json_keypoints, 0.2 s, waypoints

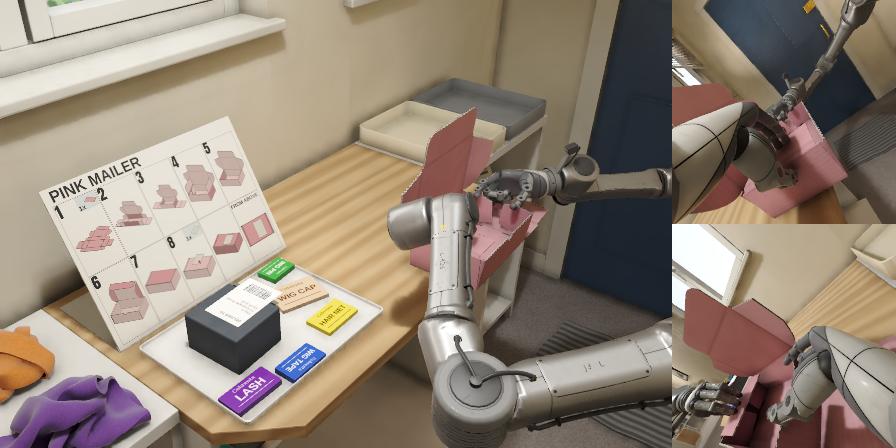R 587 -144 882, 4 100 -7, 100 -5 -8, 46, tips 11 7 134, 17 91 136, 6 47 80, -11 43 71. L 576 67 881, 7 -43 -90, 4 90 -43, 40, tips 14 -22 135, 25 -79 135, 7 -79 135, -11 -79 131. Base. Camera 169 1100 1591, 48 -71 -52, -83 -56 0
{"right": {"points": [581.6, -263.8, 890.0, 554.0, -142.6, 884.1, 619.7, -145.8, 879.0], "thumb": [11.4, 6.7, 134.2], "index": [16.8, 91.1, 135.9], "middle": [6.4, 46.6, 80.0], "ring": [-10.5, 43.3, 71.0]}, "left": {"points": [568.2, 118.9, 988.3, 577.5, 93.9, 867.4, 575.2, 39.5, 893.6], "thumb": [13.9, -22.2, 134.5], "index": [25.0, -78.8, 135.5], "middle": [6.8, -78.9, 135.2], "ring": [-11.3, -79.3, 131.5]}, "base": [0.0, 0.0, 0.000]}

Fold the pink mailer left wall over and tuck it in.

{"right": {"points": [582.0, -263.2, 886.8, 559.5, -142.3, 880.6, 614.6, -145.0, 876.3], "thumb": [12.9, 16.3, 134.1], "index": [15.9, 87.3, 135.9], "middle": [6.5, 46.6, 79.9]}, "left": {"points": [568.6, 118.4, 987.7, 577.9, 93.6, 866.9, 575.6, 39.3, 892.9], "thumb": [14.4, -23.0, 134.8], "index": [24.5, -78.7, 135.5], "ring": [-11.3, -79.4, 131.4]}, "base": [-0.1, 0.1, 0.000]}
